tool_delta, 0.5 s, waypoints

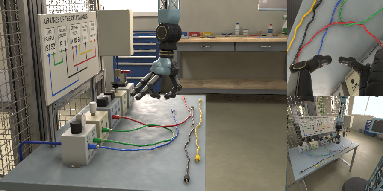R 71 391 1522, -11 99 -5, -92 -12 -36, 18, tips 0 -22 158, 30 123 159, 0 20 160, -30 124 157. Base. Camera 493, -1 24 97, 100 2 0

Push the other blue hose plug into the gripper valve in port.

R431404538510496545499t500500500i500502498m500501499r500500500
